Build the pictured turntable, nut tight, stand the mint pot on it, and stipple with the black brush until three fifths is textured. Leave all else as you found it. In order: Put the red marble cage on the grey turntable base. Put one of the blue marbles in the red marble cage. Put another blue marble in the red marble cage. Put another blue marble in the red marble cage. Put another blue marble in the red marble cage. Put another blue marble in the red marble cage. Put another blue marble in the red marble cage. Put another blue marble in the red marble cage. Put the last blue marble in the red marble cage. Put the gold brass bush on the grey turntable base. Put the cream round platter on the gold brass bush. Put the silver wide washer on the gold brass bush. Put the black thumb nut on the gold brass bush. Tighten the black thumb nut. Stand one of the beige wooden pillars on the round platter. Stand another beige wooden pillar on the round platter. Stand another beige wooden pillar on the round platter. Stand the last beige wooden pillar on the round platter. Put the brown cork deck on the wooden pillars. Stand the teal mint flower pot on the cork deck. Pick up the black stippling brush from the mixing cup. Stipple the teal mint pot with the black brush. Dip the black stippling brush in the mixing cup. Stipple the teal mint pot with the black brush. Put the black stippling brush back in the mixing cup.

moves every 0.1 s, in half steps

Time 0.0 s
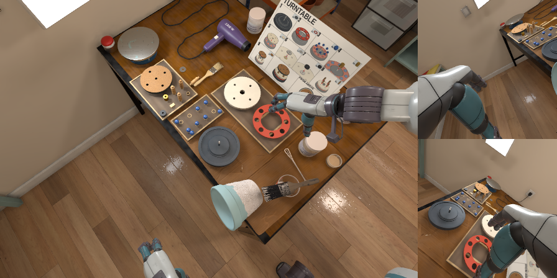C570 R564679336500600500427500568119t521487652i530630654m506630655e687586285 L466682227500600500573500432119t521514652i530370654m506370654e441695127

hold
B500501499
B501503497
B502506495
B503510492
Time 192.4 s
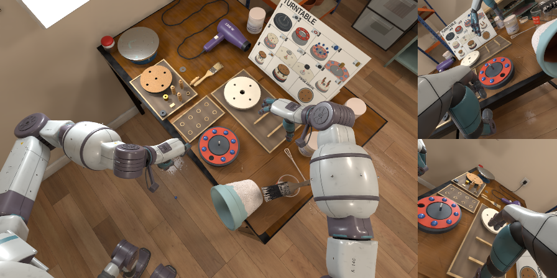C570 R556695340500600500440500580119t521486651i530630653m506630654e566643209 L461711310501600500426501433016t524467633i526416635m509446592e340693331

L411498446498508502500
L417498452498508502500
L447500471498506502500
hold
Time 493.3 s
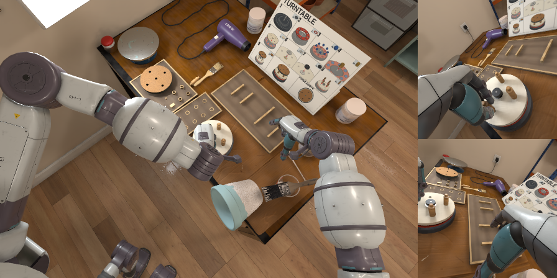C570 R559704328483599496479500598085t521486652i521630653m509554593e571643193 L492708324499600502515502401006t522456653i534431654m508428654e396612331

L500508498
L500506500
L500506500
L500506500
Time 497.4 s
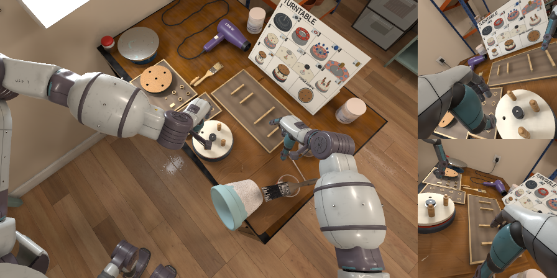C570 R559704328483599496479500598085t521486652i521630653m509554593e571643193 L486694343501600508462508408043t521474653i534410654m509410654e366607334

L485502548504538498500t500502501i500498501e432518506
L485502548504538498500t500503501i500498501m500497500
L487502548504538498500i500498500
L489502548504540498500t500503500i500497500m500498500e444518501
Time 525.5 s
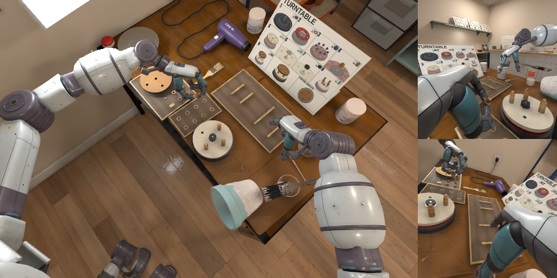C570 R559704328483598496479500598085t521486652i521630653m509554593e571643193 L483702371535575444406529480003t524460633i527427636m509444579e346667339

L501496468472472501500
L501498468472472499500
L501498468472472499500
L499498468472472501500
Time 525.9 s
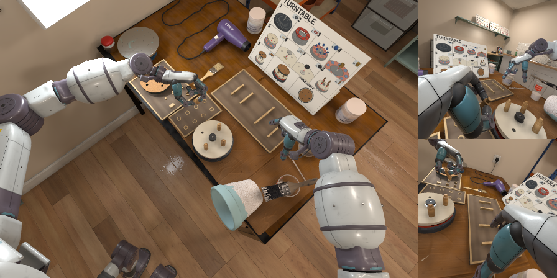C570 R559704328483598496479500598085t521486652i521630653m509554593e571643193 L483701365547563438413522457003t524460633i527427636m509444579e336668337

L501496466472474501500
L501496466472474501500
L501498464470472501500
L501496468472472501500
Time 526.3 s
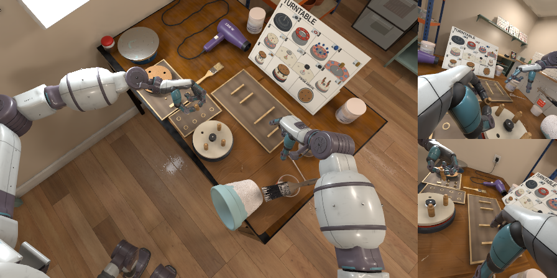C570 R560704328483598496479500598085t521486652i521630653m509554593e571643193 L484700358558551437423510438003t524460633i527427636m509444579e328666335

L501496466472472501500
L503500460474474503500
L505510452474474503500t501495498i501506497
L511524448482482500500i501505497
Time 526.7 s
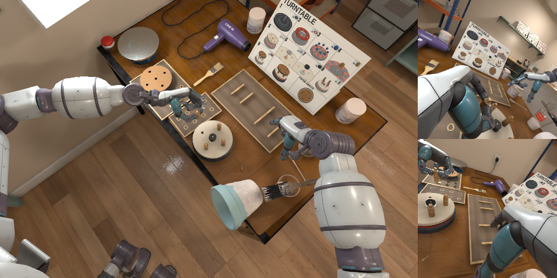C570 R559704328483598496479500598085t521486652i521630653m509554593e571643193 L485700349569541440435497424003t524460633i527427636m509444579e322659334

L515536450t501497499i501504498
L515538458i500503498m500500501
L513532468t500497499m500501502
L509522476m500501503
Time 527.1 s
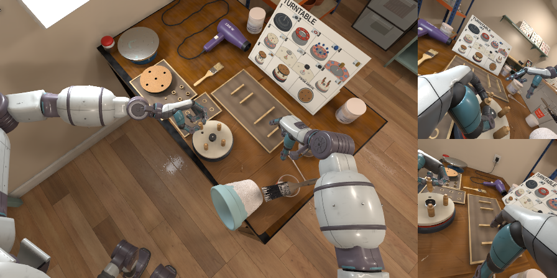C570 R559704328483598496479500598085t521486652i521630653m509554593e571643193 L488707341570539440436496423004t524460633i527427635m509445580e324658335

L506514484
L502508492
hold
hold
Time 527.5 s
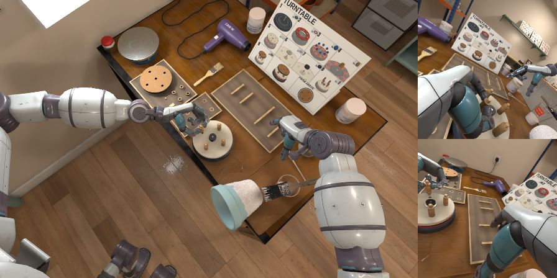C570 R559704328483599496479500598085t521486652i521630653m509554593e571643193 L489709340570539440436496423003t524460633i527427635m509445582e325658335

hold
L500500500500500502500
L502504502
L502506502500500502500
L500510500500500504500
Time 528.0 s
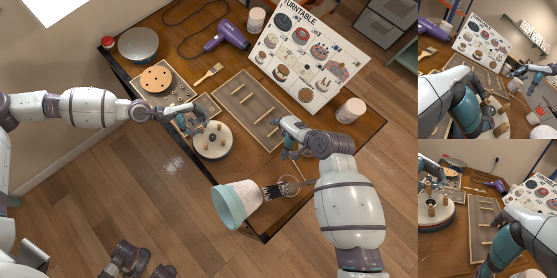C570 R560704328483599496479500598085t521486652i521630653m509554593e571643193 L489709340569540440436495423003t524460633i527427635m509445582e326657336

L500506500
L502506500
hold
hold
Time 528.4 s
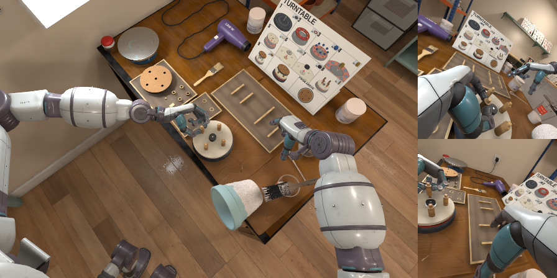C570 R559704328483599496479500598085t521486652i521630653m509554593e571643193 L489711340569541440437494423003t524460633i527427635m509445582e327656336

hold
hold
L500502500
L500504500
L502506500
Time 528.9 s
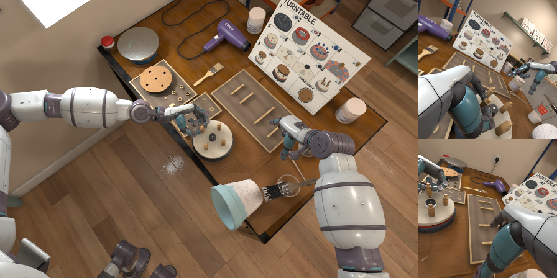C570 R559704328483598496479500598085t521486652i521630653m509554593e571643193 L489711340569541440437495423003t524460633i527427635m509445582e327657336

L502506500
hold
hold
hold
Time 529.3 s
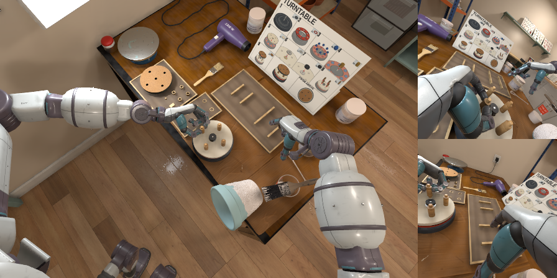C570 R559704328483598496479500598085t521486652i521630653m509554593e571643193 L489712340569541440437495423003t524460633i527427635m509445582e327657336

L498502500
L498504500
L498506500
L500506500
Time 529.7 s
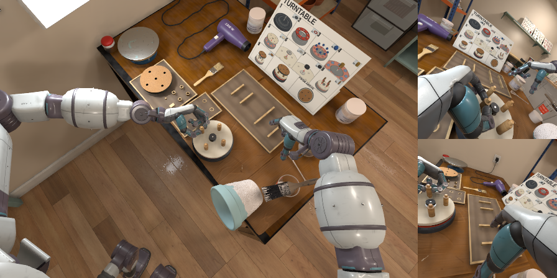C570 R559704328483598496479500598085t521486652i521630653m509554593e571643193 L489713340569541440437495423003t524460633i527427635m509445582e327658336

hold
L500504500
L500502500
hold
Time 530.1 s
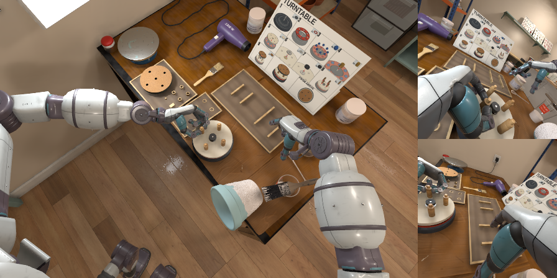C570 R559704328483598496479500598085t521486652i521630653m509554593e571643193 L489713340569541440437495423003t524460633i527427635m509445582e327659336

hold
L500502500
L500504500
L500504500
L500504500
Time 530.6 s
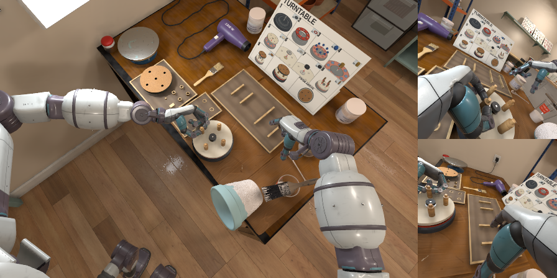C570 R559704328483598496479500598085t521486652i521630653m509554593e571643193 L489714340569541440437495423003t524460633i527427635m509445582e327659336

hold
hold
hold
hold
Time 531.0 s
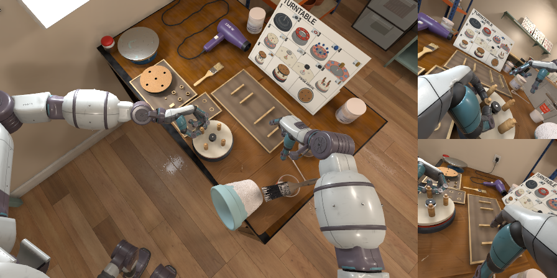C570 R559704328483599496479500598085t521486652i521630653m509554593e571643193 L489714340569541440437495423003t524460633i527427635m509445582e327659336

Lt501498499i501503499m500500501
Lt500499500i500501500m500500501
Lt500501500i500499500m500500499
Lm500500499
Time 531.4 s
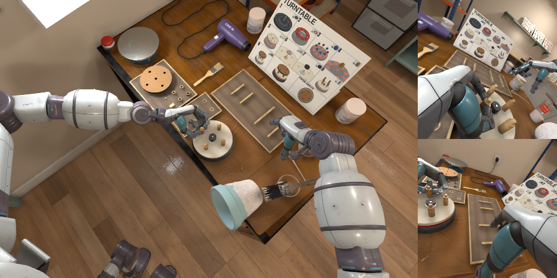C570 R559704328483598496479500598085t521486652i521630653m509554593e571643193 L489714340569541440437495423004t524461633i527427636m509445583e327659336

Lt500501500i500499500
Lt500501500i500499500
Lt500503500i500497500
Lt500507500i499491499m500500504
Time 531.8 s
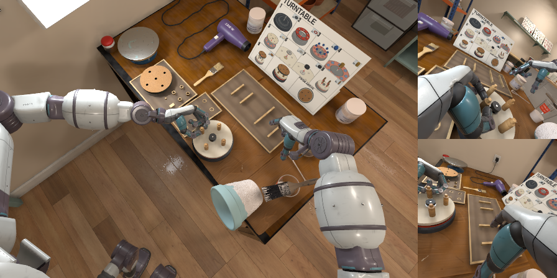C570 R559704328483598496479500598085t521486652i521630653m509554593e571643193 L489714340569541440437495423007t524462633i527425636m509445582e327659336

Lt500507501i499491500m500500507
Lt500504500m500500508
Lm500500507
Lt500499499
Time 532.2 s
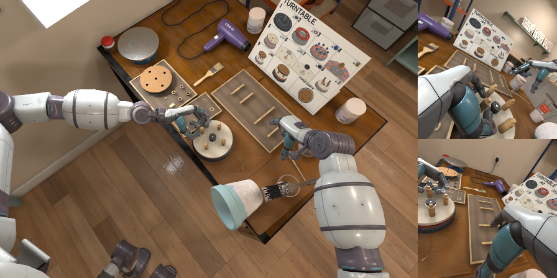C570 R559704328483598496479500598085t521486652i521630653m509554593e571643193 L489714340569541440437495423017t524468634i526416636m509445590e327659336

Lt500500499m500500503
L494494504
L486486510t500502500i500498499
L478474519
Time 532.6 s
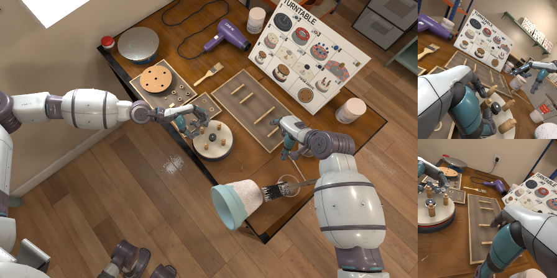C570 R560704328483598496479500598085t521486652i521630653m509554593e571643193 L488713341569541441437495423017t524468633i526415635m509446593e325659335

R498498500i500499500 L473466527500500502500e476476495
R494494504500502500500 L465458539502500502500t500503500i499497500
R488488508502506502500t500501500 L457456549506502506500t500502500
R480478514502510502500 L449462559510504508500t500505500i499495500
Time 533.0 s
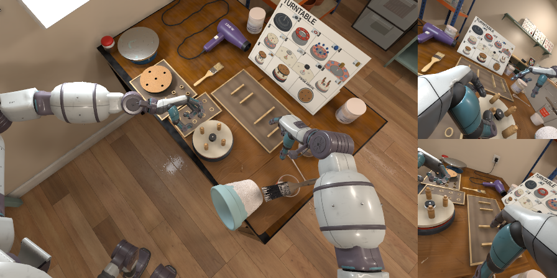C570 R558703329483598497481500598084t522487652i521628653m509554593e571643193 L481706348568544441437495423022t524471633i525412635m509446593e319655334

R472472517500512502500t500502501i500499501 L446466567512504512500t500502500i500498500
R465466525500516504500 L444474569514506514500t500505501i499496501e476470491
R461460529502520504500t500503501i500496501 L446472569516506514500t500502500i500499500
R455456531502522504500i500497501e492462516 L448474567516506514500t500505504i499495504
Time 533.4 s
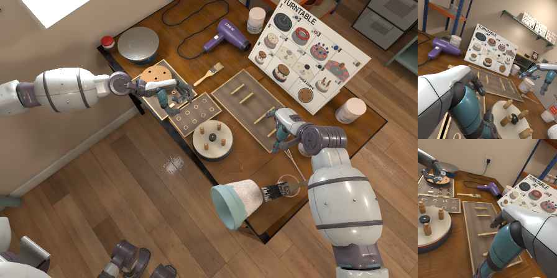C570 R552697333480598499492499600082t521489653i521627654m509554593e570638195 L470700362562554443434497425028t524475634i524408635m509446593e314650332

R449452533502522504500i500498501 L448474569516506516500t500501502i500499500
R443454537502524506500t500501500 L448472571516506516500t499504505i499496505
R443468535502524506500t500501500i500498500e489464526 L446480571514506516500t499502502i499499502e498490500
R439474539502522504500 L448482571514504514500t497505507i498495508e494486498
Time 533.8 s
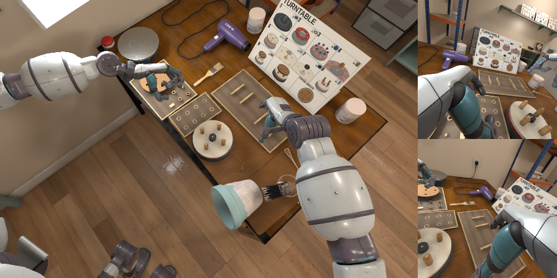C570 R541688341477597504509498600077t522491653i522623655m509554593e568631199 L459695376554566448432498427033t523479638i523405640m509446593e312646331

R437480540502522504500e483462534 L448488571516504514500t498502505i499499501
R433490540502522504500 L446492571516506514500t497503507i499497506
R435496538502520504500 L446498571516506514500t500501503i500500501
R431508538502520504500 L446510569514506514500t500503505i499496507
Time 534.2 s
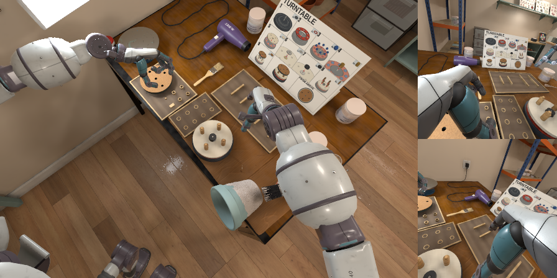C570 R528685349475596509523497597074t522492653i522618656m509554593e564625207 L447694391546576454429500430039t520483645i522401645m509446593e312644331

R433510542502520504500e475480549 L448514569514504514500t501502503i499499501e510494504
R431506542502520504500 L448520567514504514500t500503505i499496507
R431504540502520504500 L448524565514504514500t501500501i500500501
R431504540502520502500e469484555 L448528565514506514500t500502503i500498506e518504508
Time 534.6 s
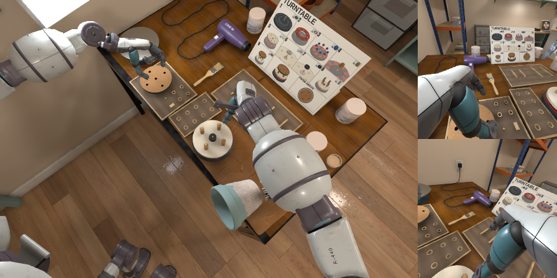C570 R516687356473596513535497594074t522492653i522618656m509554593e559621217 L438698403538583459427500432043t521486649i521398650m509446593e314644332

R433506540502518502500 L452528565514506512500i500500501
R433506540502518504500e463486559 L455526561512504512500t497505504i500496504
R433508538502520504500 L457528555512502512500t500502502i500499501
R431506540502520504500 L465518547510502508500t501504502i500496502e514500506
